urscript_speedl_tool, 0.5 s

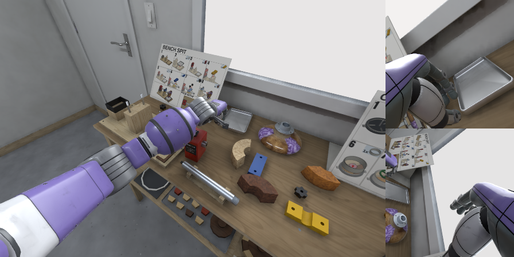R 446 103 244, 21 90 37, -42 -26 87, 96, tips 15 -12 123, 21 106 124, 4 106 125, -13 107 122. L 119 430 541, 18 93 32, -45 37 -82, 16, tips 15 -31 124, 24 -62 125, 6 -62 125, -10 -40 66. Base. Head 17 42. Camera 498, 0 66 75, 100 0 0

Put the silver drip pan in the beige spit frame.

speedl(in_tool([0.000, 0.000, 0.000, 0.00, 0.00, 0.00]), a=5) # right
rq_move(0) # right
set_thumb([0.000, 0.000, 0.000]) # right
set_index([0.000, 0.000, 0.000]) # right
set_middle([0.000, 0.000, 0.000]) # right
set_ring([0.000, 0.000, 0.000]) # right
speedl(in_tool([0.092, -0.029, 0.057, 0.00, -0.01, -0.02]), a=5) # left
rq_move(211) # left
set_thumb([0.000, 0.000, 0.000]) # left
set_index([0.000, 0.000, 0.000]) # left
set_middle([0.000, 0.000, 0.000]) # left
set_ring([0.000, 0.000, 0.000]) # left
set_base([0.000, 0.000, 0.000])
set_head([0.00, 0.00])
